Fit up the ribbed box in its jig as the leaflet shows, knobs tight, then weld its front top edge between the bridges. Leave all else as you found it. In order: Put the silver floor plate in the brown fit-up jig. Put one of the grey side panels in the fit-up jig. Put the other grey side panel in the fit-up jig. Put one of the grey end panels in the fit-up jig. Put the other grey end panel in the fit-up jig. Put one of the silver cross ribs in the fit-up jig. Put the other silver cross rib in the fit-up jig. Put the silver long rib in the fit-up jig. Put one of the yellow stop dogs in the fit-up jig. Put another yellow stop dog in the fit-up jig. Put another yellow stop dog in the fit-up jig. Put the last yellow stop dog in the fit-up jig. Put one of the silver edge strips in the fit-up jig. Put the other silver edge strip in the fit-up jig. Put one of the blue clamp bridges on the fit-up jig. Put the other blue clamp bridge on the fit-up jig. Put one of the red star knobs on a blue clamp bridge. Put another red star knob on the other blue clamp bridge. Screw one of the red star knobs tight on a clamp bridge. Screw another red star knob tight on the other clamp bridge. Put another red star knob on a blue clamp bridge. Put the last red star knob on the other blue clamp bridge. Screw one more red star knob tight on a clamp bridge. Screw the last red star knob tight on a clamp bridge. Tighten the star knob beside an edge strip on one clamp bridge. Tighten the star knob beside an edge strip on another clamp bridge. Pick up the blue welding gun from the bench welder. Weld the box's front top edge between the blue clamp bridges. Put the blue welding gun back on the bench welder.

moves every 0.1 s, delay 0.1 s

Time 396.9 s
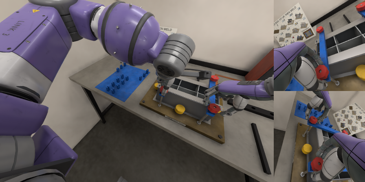C545 R571573299500600499441501581041t515519625i523575625m506575625r490540566e612516212 L529573324500600501483502401040t514481624i524425625m507426625r490459566e453510325

R501501500500449500500 L501501499500449501500e549486490
R500500501500443500500 L500501499500443501500e551475482
R500500501500442500500 L500499500500442500500e546473478
R499500501500452500500 L500499500500452500500e533482482
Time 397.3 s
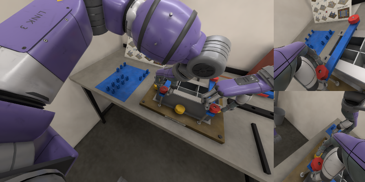C545 R571573299499600500402499519041t515519625i523575625m506575625r490540566e610525224 L529574324500600501554501416040t514481624i524425625m507426625r490459566e472504321

R499499501500474500500 L500498500500474500500
hold
L500500499
hold
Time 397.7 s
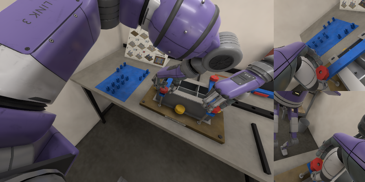C545 R571573299498600500401498486041t515519625i523575625m506575625r490540566e606527235 L529573324500600501579501439040t514481624i524425625m507426625r490459566e481500316

R500501500500500499500
Rt500503500i500498500m500498500 Lt501498500i500502500m500502500
Rt500506500i500495500m500496500 Lt501496500i500505500m500504500
R501500500500501500500m500496500 L500500500500501500500m500504500
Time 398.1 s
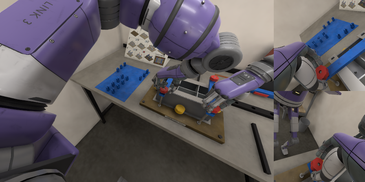C545 R571573299499600500401499486039t515520625i523574625m506574625r490540566e606527235 L529573324499600501579501438039t515480624i524426625m507427625r490459566e481500316

R501500500500502500500t500505500i500495500m500496500 L500500500500502500500t500496500i500505500m500504500
R500500500500505500500t500500499i500495500m500496500 L500500500500505500500t500497500i500505500m500504500
R499500500500522500500i500495500m500496500 L500500500500522500500t500502500i500501500m500504500
R500501500500543499500t500499500i500495500m500501500 L500500501500542500500t499500500i500501500m499500500e474490504
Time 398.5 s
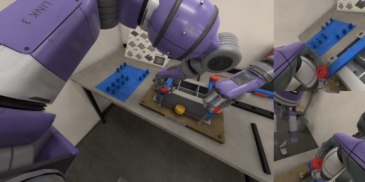C545 R571573299499600500400499491031t514522624i523568625m506570625r490540566e606527234 L529573324499600501575501434031t515477624i524431626m507431625r490459566e480500316

R500500500501556499500t501507499i500499499m500499499 L500500500500555500500t500493499i500503499m500501499r500500499
R501500501501558500500t501514498i499495498m500495498r500500497e513487455 L500500500499558500500t501486497i499507498m500505498r500500497
R501500502501553501500t502519495i499492497m500491497 L500500500499553500500t501483496i499509497m500508497e451509512
R500500501502548501500t502517496r500500497e503480473 L500500501500547499500r500500497
